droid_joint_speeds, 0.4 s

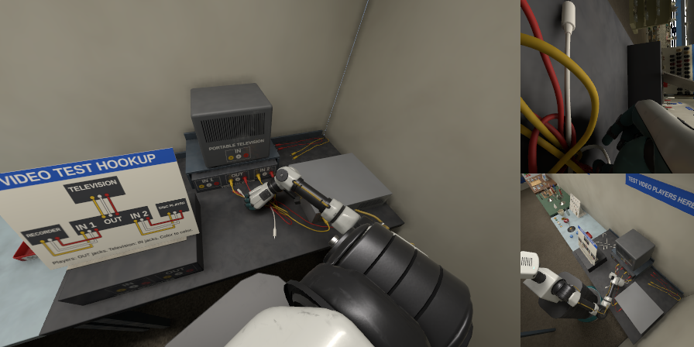R joints -2 43 103 88 -67 -116, 429 -297 19, 62 16 -77, -25 97 0, 11, tips 15 28 124, 15 65 126, 6 44 75, -10 40 66, -21 39 60. Torso joints 366. Base. Head -38 45. Camera 66 -55 668, 53 -43 -73, -62 -79 1

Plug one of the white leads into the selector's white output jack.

[0.00, -0.01, -0.01, -0.01, 0.00, -0.01, 0.96, 0.000, 0.011, 0.000, 0.003, -0.015, 0.000, 0.000, 0.000, 0.000, 0.000, 0.000, 0.000, 0.000, 0.000, 0.000, 0.000, 0.000, 0.000, 0.000, 0.00, 0.00]
